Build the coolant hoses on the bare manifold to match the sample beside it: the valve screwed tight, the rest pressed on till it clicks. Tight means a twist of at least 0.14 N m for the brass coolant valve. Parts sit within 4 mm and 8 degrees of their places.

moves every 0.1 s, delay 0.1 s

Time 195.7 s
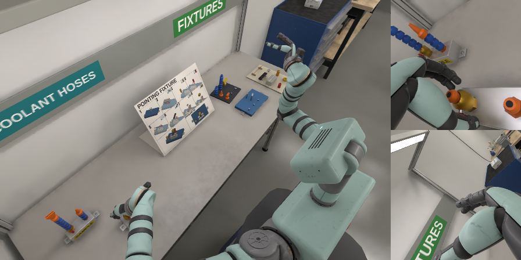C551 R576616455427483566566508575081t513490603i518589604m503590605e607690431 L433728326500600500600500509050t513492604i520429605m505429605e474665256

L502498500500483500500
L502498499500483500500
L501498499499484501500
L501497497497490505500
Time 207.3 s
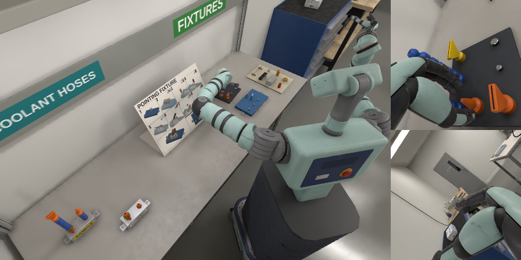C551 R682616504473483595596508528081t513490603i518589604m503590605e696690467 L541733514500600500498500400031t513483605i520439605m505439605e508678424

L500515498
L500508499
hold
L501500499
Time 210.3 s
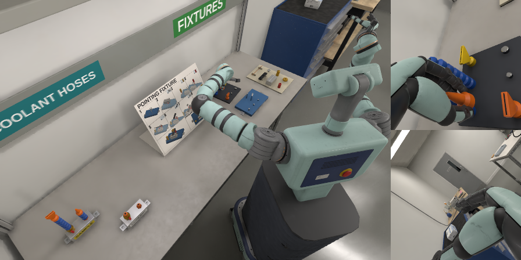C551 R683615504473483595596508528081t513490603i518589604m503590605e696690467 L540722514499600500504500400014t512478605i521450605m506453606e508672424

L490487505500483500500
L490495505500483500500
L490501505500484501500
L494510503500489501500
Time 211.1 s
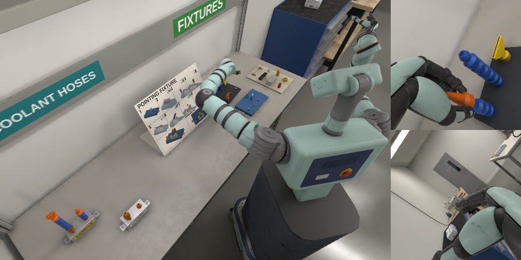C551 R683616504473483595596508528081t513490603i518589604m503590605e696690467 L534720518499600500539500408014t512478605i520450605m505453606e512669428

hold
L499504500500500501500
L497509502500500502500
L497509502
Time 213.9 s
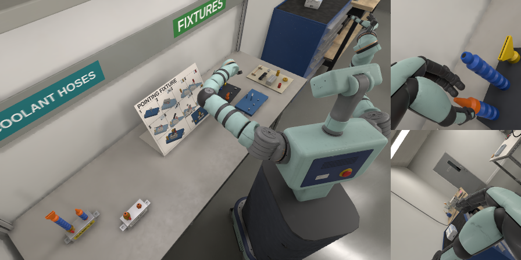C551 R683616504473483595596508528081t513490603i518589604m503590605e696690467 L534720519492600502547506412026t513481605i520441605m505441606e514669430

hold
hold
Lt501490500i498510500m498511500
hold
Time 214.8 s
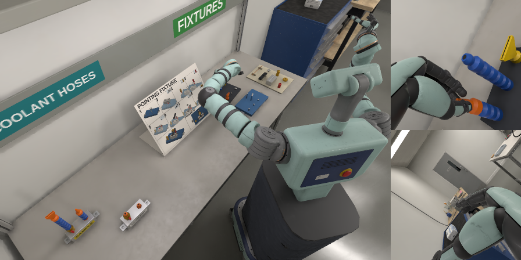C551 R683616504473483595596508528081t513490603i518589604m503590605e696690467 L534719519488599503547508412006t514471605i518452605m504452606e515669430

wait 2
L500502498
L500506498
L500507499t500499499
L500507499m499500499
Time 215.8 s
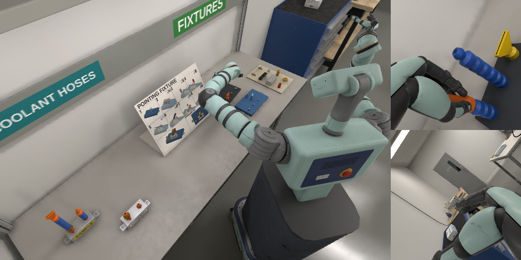C551 R683616504473483595596508528081t513490603i518589604m503590605e696690467 L534723519488599503547509412007t513471604i518452605m503450605e515671431

L499510499
L498509499499499499500
L499505499
L499503499
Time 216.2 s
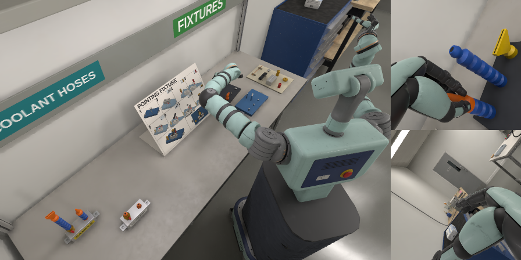C551 R683616504473483595596508528081t513490603i518589604m503590605e696690467 L534724519488599503548509412007t513471604i517451606m503450605e515671431

hold
L499503499500500500500
hold
hold
L499500499t500500501i500501500m500502500
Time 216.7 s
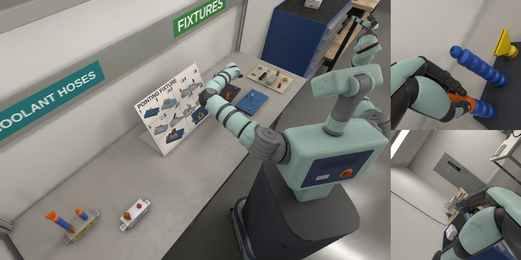C551 R683616504473483595596508528081t513490603i518589604m503590605e696690467 L534724519488599503548508412007t513471604i517451606m503450605e515671431

L499498499t500500501i500501500m500501500
Lt500501500i500499500m500499500
Li500498500
Lt500502500i500497500m500498500
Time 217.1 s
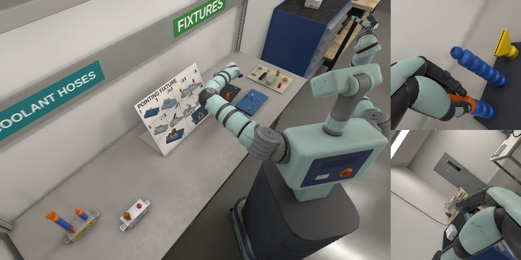C551 R683616504473483595596508528081t513490603i518589604m503590605e696690467 L534724519489599503548508412008t513471605i517451606m503450606e515670431

Lt500503500i499497500m500497500
Lt500507500i499493500m500494500
Lt500511500i501491500m501493500
Lt500512500i502493500m502494500
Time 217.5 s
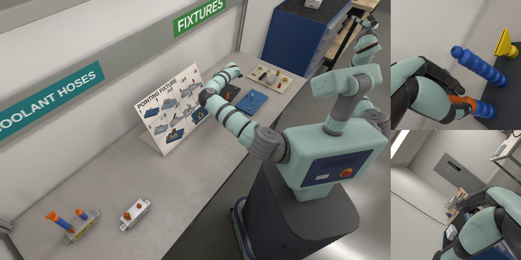C551 R683616504473483595596508528081t513490603i518589604m503590605e696690467 L534724519489599503548508412017t513475604i516445606m503445606e515670431

Li503497500
L499500498499500497500t500501500
L499503498499499493500t500497500
L499507498499497492500
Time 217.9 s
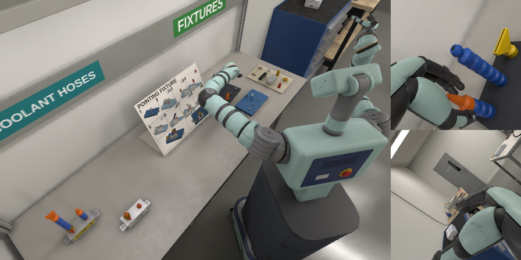C551 R683616504473483595596508528081t513490603i518589604m503590605e696690467 L533725519492600502548506413030t513484604i519441606m505440606e515671431

L499510498499495493500
L500513498499494496500
L500513498500494499500
L500508499
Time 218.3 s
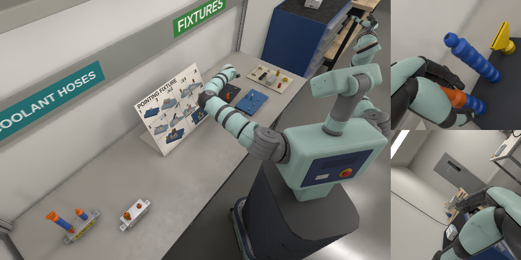C551 R682616504473483595596508528081t513490603i518589604m503590605e696690467 L533730518500600500555500417028t513481604i520441606m505440606e515673431

L501502499500499500500
hold
L500498498
Lt500498500i500505499m500503499
Lt500496500i500507499m500506499
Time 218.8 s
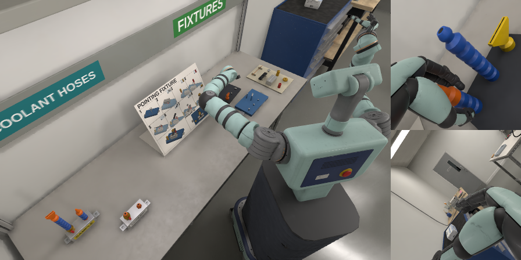C551 R683616504473483595596508528081t513490603i518589604m503590605e696690467 L533732518500600500557500418028t513481604i520441606m505440606e515675431

L500498498t500496500i500506500
Lt500496500i500504500m501504500
Lt500496500i500505500m501504500
L500498499t499501500i500501500m500504500
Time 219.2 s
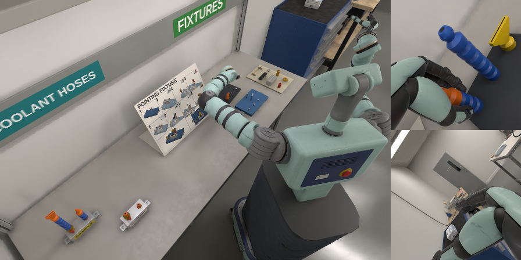C551 R683616504473483595596508528081t513490603i518589604m503590605e696690467 L533732518500600500557500418018t513477604i520447605m505446605e515674431

Lt500496499i500502499m500501499
Lt501488497i499505498m499503498
Lt502481494i499508497m499506497
Lt502482494m499507497
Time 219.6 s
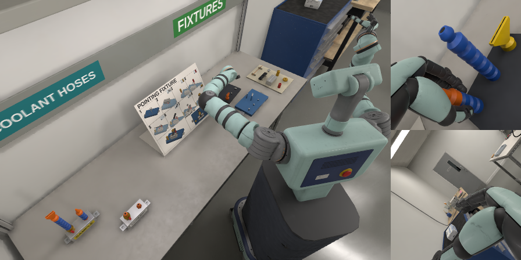C551 R683616504473483595596508528081t513490603i518589604m503590605e696690467 L533732518500600500557500418016t513477604i520449605m505447605e515674431

Lt502482494i498509497m500508497
Lt502483495i498510497
hold
hold
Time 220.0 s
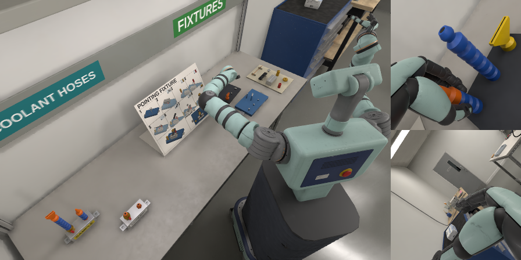C551 R683616504473483595596508528081t513490603i518589604m503590605e696690467 L533732518500600500557500418014t513475604i520449605m505447605e515674431

hold
L500487498
L500475498
L500466499
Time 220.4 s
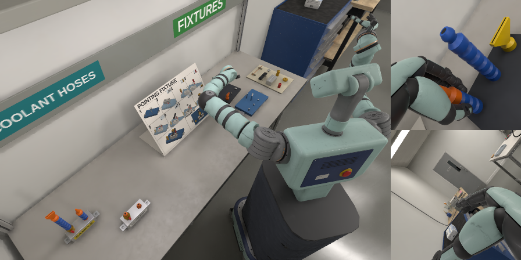C551 R682616504473483595596508528081t513490603i518589604m503590605e696690467 L533730518500600500557500418014t513475604i520449605m505447605e515673431

L500460499
L501458498
L500457497
L499457494501500500500
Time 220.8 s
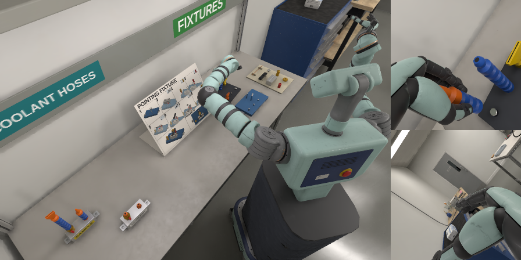C551 R683616504473483595596508528081t513490603i518589604m503590605e696690467 L533714518500600501557500418014t513475604i520449605m505447605e514666430

L499457489503499501500e496479493
L498459481505498502500e491478487
L498463473506498502500e485480479
L497470464509498502500
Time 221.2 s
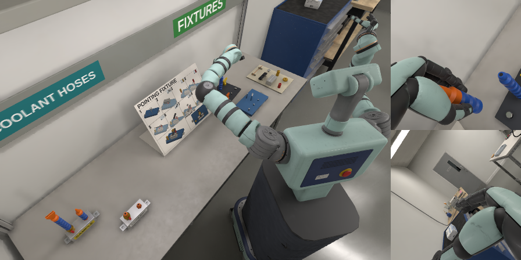C551 R683616504473483595596508528081t513490603i518589604m503590605e696690467 L533696514499600505558505419014t513475604i520449605m505447605e511657425

L496479457511497503500
L495486452512496503500
L495492449512496503500
L496496449512496503500
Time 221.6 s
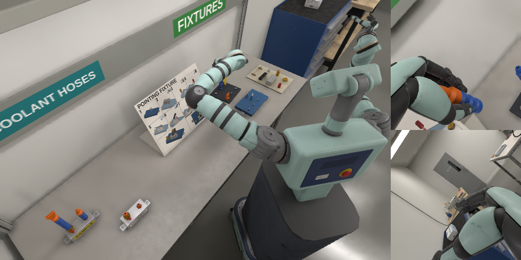C551 R683616504473483595596508528081t513490603i518589604m503590605e696690467 L531686496494597522561521423014t513475604i520449605m505447605e501651409

L496499450512496503500
L496507453511497503500
L497515459510497503500
L498520474506498502500
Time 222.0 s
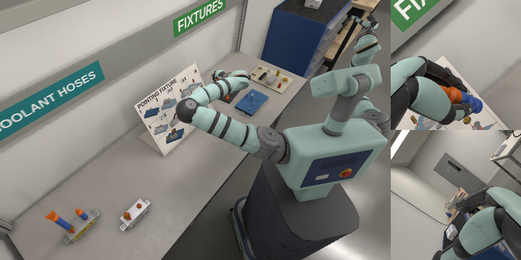C551 R682616504473483595596508528081t513490603i518589604m503590605e696690467 L529686475487591540563539432014t513475604i520449605m505447605e494650391

L500522489502499501500
L501515497
L501504499
hold
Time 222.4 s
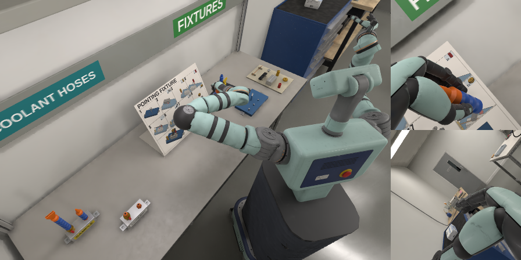C551 R682616504473483595596508528081t513490603i518589604m503590605e695690467 L528694469485588545563544436014t513475604i520449605m505447605e492653388

hold
B500500501
B496504507
B489512519
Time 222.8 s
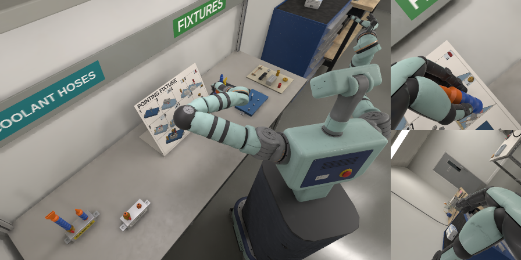C551 R682616504473483595596508528081t513490603i518589604m503590605e695690467 L528694468485588545563544436014t513475604i520449605m505447605e492653387

B482519533
B475526546
B469532557
B465536565
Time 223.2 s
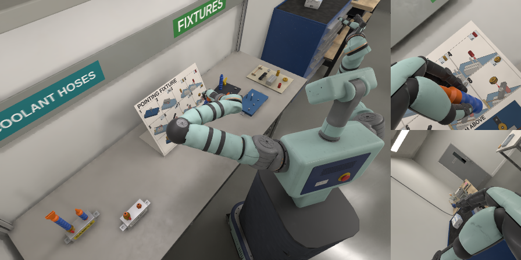C551 R663616501464483592592508538081t513490603i518589604m503590605e679690465 L513694450480588543569544442014t513475604i520449605m505447605e484653365

B462538570
B460539572
B460539571
B463537568
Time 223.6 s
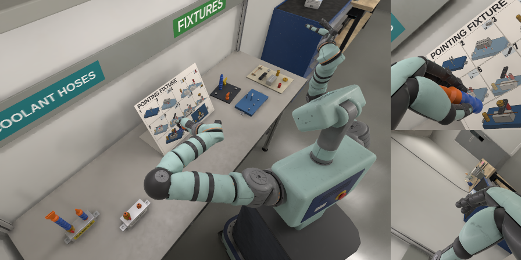C551 R621616485446483582583508556081t513490603i518589604m503590605e645690454 L485695404472588538580543458014t513475604i520449605m505447605e475653316

B467534561
B472529552
B478523541
B485515527
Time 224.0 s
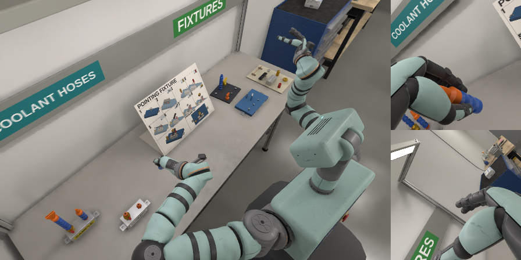C551 R587615463431483571571507571081t513490603i518589604m503590605e617690438 L468695358465588532586544474014t513475604i520449605m505447605e476653271

B493508513
hold
hold
hold
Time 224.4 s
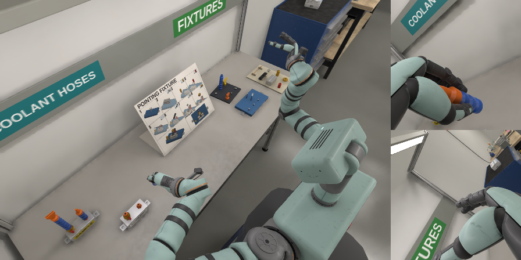C551 R579615457428483567567508574081t513490603i518589604m503590605e609691433 L466694346463588530587544479014t513475604i520449605m505447605e477653259

hold
hold
hold
hold
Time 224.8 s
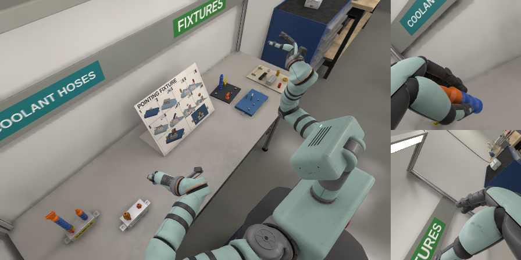C551 R579615457428483567567508574081t513490603i518589604m503590605e609690433 L466694346463588530587544479014t513475604i520449605m505447605e478653259

hold
L495503498498499497500
L488509495496498494500
L482514492494497491500
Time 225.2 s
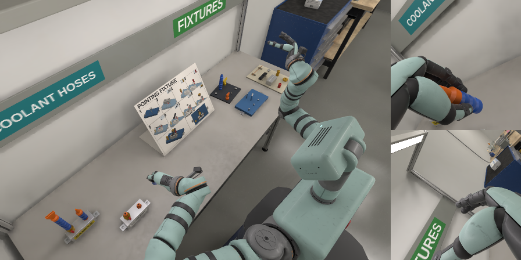C551 R579616458428483567567508574081t513490603i518589604m503590605e609690433 L465695346465589529588542479014t513475604i520449605m505447605e478653258

L476518491492496489500
L474520491491496487500
L474521491490496487500
L474520491491496488500
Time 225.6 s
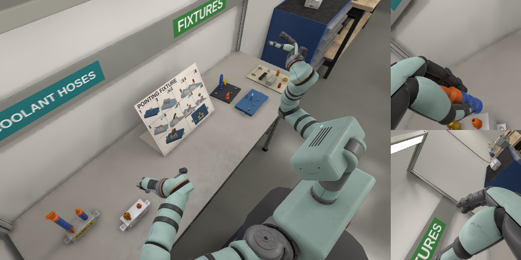C551 R579616457428483567567508574081t513490603i518589604m503590605e609690433 L455704342480596517595524480014t513475604i520449605m505447605e478654257

L475519491491496489500
L480515492493496491500
L486511494495497493500t503483494i498511496
L493505497
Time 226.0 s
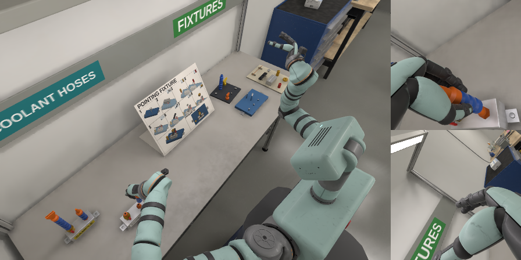C551 R579616457428483567567508574081t513490603i518589604m503590605e609690433 L445713338496600503599504484014t513475604i520449605m505447605e477656259

L499500499499500499500
hold
hold
L501504499t503479492i498512495m500509496
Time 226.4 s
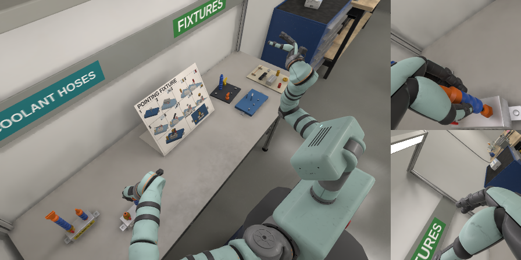C551 R579616457428483567567508574081t513490603i518589604m503590605e609690433 L443715337500600500599500485014t514475604i520449605m505448605e476657260

L501510498501500498500t503474489i497515494m499512495
L501510498
L501508499t503473488
L502507500
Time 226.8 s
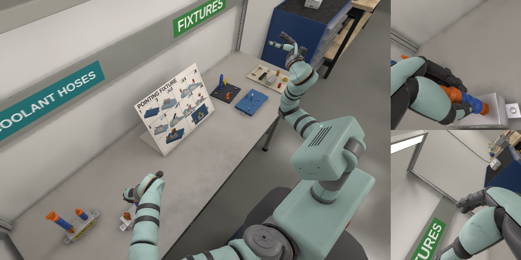C551 R579616457428483567567508574081t513490603i518589604m503590605e609690433 L443719337502600501599498485013t514474604i520449605m504448605e476658260

L502505500
L501502500
hold
Lt502477491i498515494m501511495
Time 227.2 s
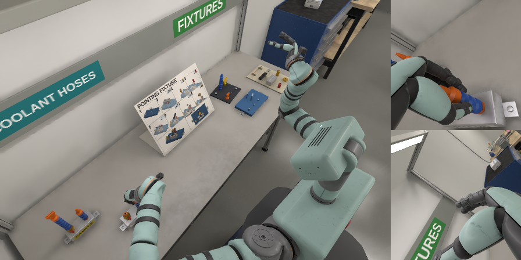C551 R579616457428483567567508574081t513490603i518589604m503590605e609690433 L443722337502600501599498485013t514474604i519449605m504448605e476659260

Lt501483493i498512495m501509496
L501499499
L501503499m500508496
L502507500t502480493i499511496m500508497
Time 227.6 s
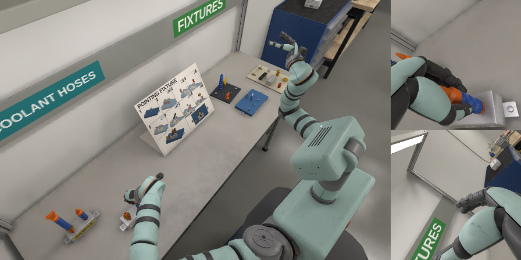C551 R579616457428483567567508574081t513490603i518589604m503590605e609690433 L443722337502600501599498485013t513475604i519449605m505448605e476659260

L502510499t502477492i499512496m500509497
L501513499t503475490i498513495m500510496
L501513499t503473489m499512495
L501512499i497514495
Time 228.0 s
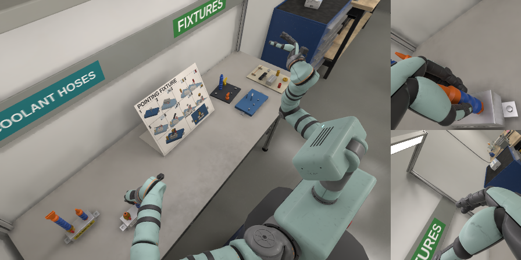C551 R580616457428483567567508574081t513490603i518589604m503590605e609690433 L443723337501600502599499485013t513474604i520449605m505448604e475660261

hold
Lt503474489
L501510498
L501503498
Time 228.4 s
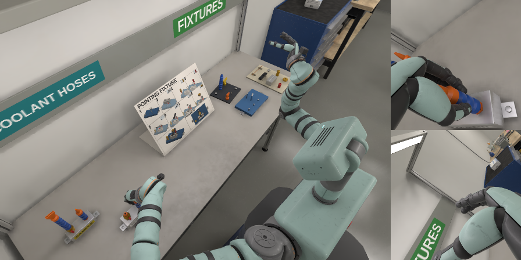C551 R580616457428483567567508574081t513490603i518589604m503590605e609690433 L443723337501600502599499485012t512474603i520450605m504447604e475660261

L500496498
L500495498
hold
hold
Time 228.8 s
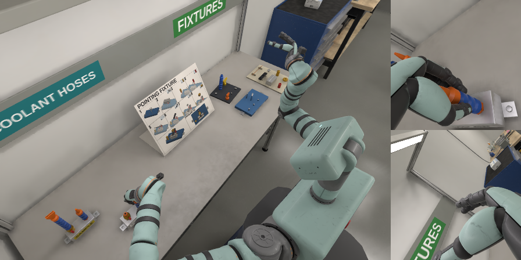C551 R579616458428483567567508574081t513490603i518589604m503590605e609690433 L443722337502600501599498485013t513474604i520449605m504448605e475659260

hold
R502498498 L501498499t502480493i498511496m501510496
Lt501493498i499504499m500503499
Lt500501500i500499500m500499500
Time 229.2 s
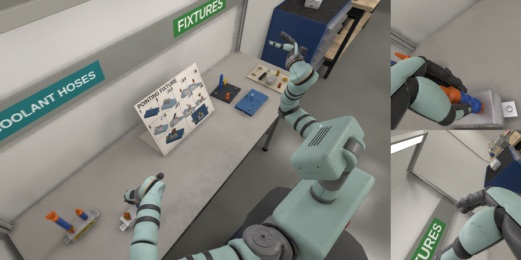C551 R579615457428483567567508574081t513490603i518589604m503590605e609690433 L443722337502600501599498485013t513474604i520449606m504447605e476659260

L501499499t500501500i500499500
Lt500501500i500499500m500498500
Lt500502500i500498500m500498500
Lt500505500i500493500m500494500
L501496499t499509500i500489499m500492500
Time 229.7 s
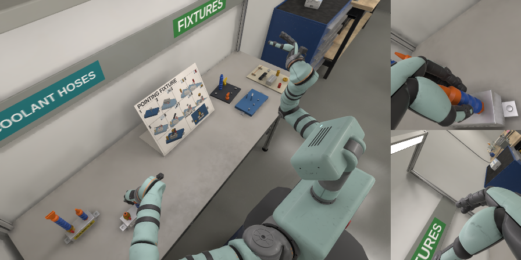C551 R579615457428483567567508574081t513490603i518589604m503590605e609690433 L443722337502600501599498485018t513477604i520446606m504445605e475659260

L502486500t500506500i500492499m501494500
L503475500
L505464501501499502500
L510458504503499504500
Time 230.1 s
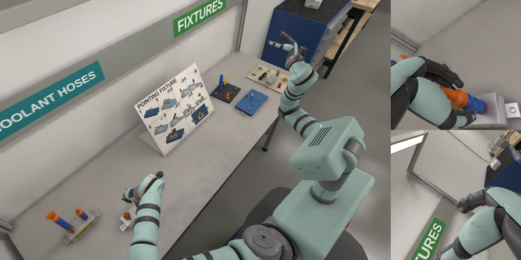C551 R579615457428483567567508574081t513490603i518589604m503590605e609690433 L443717337502600501599498485034t513484604i520437605m505438605e476657259

L519461508506499506500i500501500e504486498
L527468511509498509500
L531480513511497512500
L533493514511497513500
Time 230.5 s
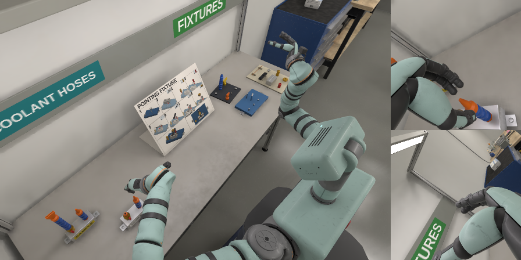C551 R579615457428483567567508574081t513490603i518589604m503590605e609690433 L450701341492599510599509487034t513484604i520437605m505437605e478652258

L533501514511497512500
L531503513511497511500
L527502511510498510500
L520502508507499507500
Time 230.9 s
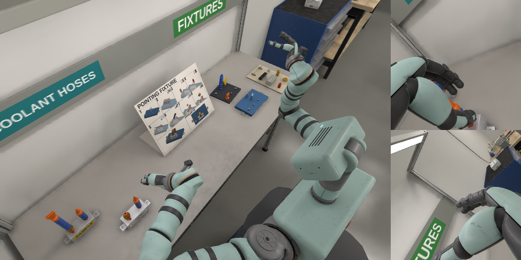C551 R579615457428483567567508574081t513490603i518589604m503590605e609690433 L463700347472593526595530495034t513484604i520438605m505437605e475653265

L512501504504499504500
hold
hold
hold
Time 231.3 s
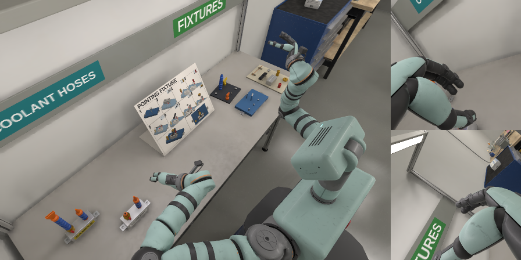C551 R579615457428483567567508574081t513490603i518589604m503590605e609690433 L469701350465588532593537499034t513484604i520438605m505437605e474655270

hold
hold
B504495493
B511487480
B517478466
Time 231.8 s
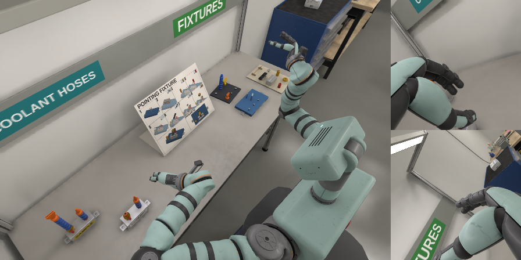C551 R580615457428483568567507573081t513490603i518589604m503590605e611690434 L469701351466588532593537498034t513484604i520438605m505437605e474655273

B523470453
B529462443
B532457435
B534454430
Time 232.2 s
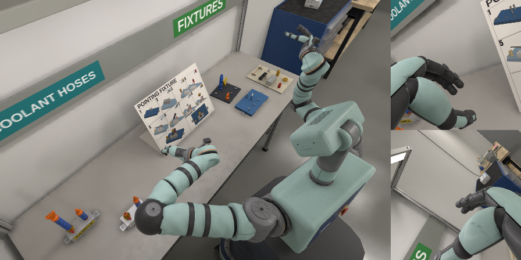C551 R604616476438483577577508564081t513490603i518589604m503590605e631691447 L479701386471588536592537485034t513484604i520438605m505437605e473655307

B535453429
B534453430
B532456434
B529462442
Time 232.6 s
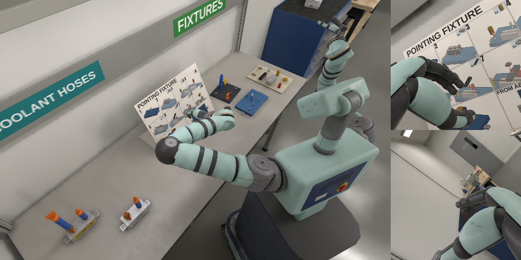C551 R646616497456483588589508546081t513490603i518589604m503590605e666690463 L505701436479588542587537466034t513484604i520438605m505437605e482655359

B524468452
B518476464
B511486478
B505495491
